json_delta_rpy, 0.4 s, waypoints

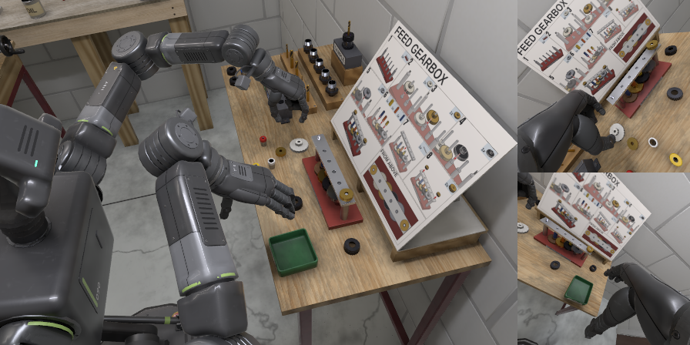R 437 10 210, 0 0 -100, 100 0 0, 96, tips 15 -12 123, 21 106 124, 4 106 125, -13 107 122, -28 104 102. L 561 326 137, 0 0 -100, -96 28 0, 27, tips 15 -18 124, 15 -76 126, 6 -44 74, -10 -40 66, -21 -39 60. Base. Camera 440 -418 782, 2 67 -74, 98 -14 -10

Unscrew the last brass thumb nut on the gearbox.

{"right": {"position": {"x": 0.4, "y": 0.0, "z": -0.2}, "rotation": {"roll": 0.1, "pitch": 0.0, "yaw": 0.0}}, "left": {"position": {"x": 30.5, "y": -77.0, "z": 27.7}, "rotation": {"roll": -0.1, "pitch": 0.1, "yaw": -27.4}, "thumb": {"thumb_x": 0.1, "thumb_y": -0.2, "thumb_z": 0.0}, "index": {"index_x": -0.1, "index_y": 0.5, "index_z": 0.0}, "middle": {"middle_x": -0.2, "middle_y": -0.2, "middle_z": -0.5}, "ring": {"ring_x": -0.1, "ring_y": -0.5, "ring_z": -0.8}, "little": {"little_x": 0.2, "little_y": 0.0, "little_z": 0.1}}}
